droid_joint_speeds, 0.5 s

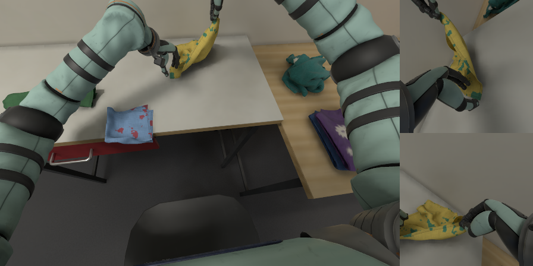R joints 90 47 -44 88 87 -106 92, 663 -123 1012, 7 13 -99, 99 -9 6, 0, tips 11 43 100, 17 40 102, 4 47 104. L joints 75 32 -39 88 80 -91 44, 616 19 885, 1 0 -100, -77 64 -1, 34, tips 13 -16 104, 18 -63 105, 3 -63 105. Torso joints 155. Base. Head -8 50. Camera 193 -11 1244, 43 -9 -90, -13 -99 3

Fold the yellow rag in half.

[0.00, 0.00, 0.00, 0.00, 0.00, 0.00, 0.00, 1.00, 0.000, 0.000, 0.000, 0.000, 0.000, 0.000, 0.000, 0.000, 0.000, -0.02, 0.00, -0.01, 0.00, -0.02, 0.02, -0.01, 0.58, 0.000, 0.000, 0.000, 0.000, 0.000, 0.000, 0.000, 0.000, 0.000, 0.000, 0.000, 0.000, 0.000, 0.00, 0.00]
